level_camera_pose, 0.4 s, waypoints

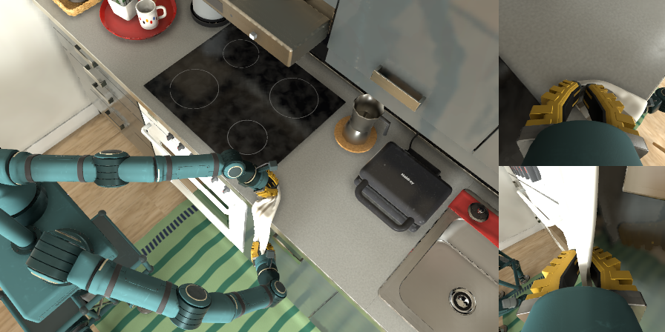R 90 1520 448, -18 36 92, 98 -1 19, 0. L 120 1307 578, 68 73 -6, -9 0 -100, 6. Camera 2226, 3 89 45, 100 -3 0
R523880362482536592598499519000 L530827395568573494491500400006

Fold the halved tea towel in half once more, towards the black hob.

R523880362482536591598500519000 L530828395568573494491500400007
